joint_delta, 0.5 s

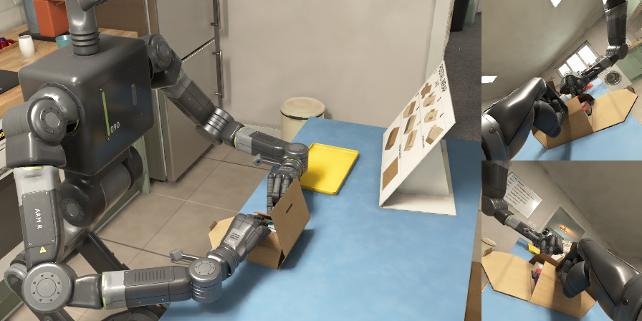R joints 23 33 -40 91 134 -48 -95, 418 -21 56, 14 81 -57, 10 56 82, 0, tips 21 44 81, 18 47 124, 6 43 74, -10 40 66, -22 38 60. L joints 19 30 -25 86 126 -65 -90, 420 73 56, 9 -81 -58, -6 57 -82, 0, tips 21 -44 80, 17 -46 124, 6 -44 74, -10 -40 66, -22 -38 59. Torso joints 322. Base. Camera 834 -1014 869, -36 79 -50, 92 39 -3

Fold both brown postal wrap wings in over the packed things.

R493494509499508494491501t500499500i500502501m500500500r500500500l500500500 L496489505500509499495500t500499500i500500500m500499501r500500500l500500500 B500500500
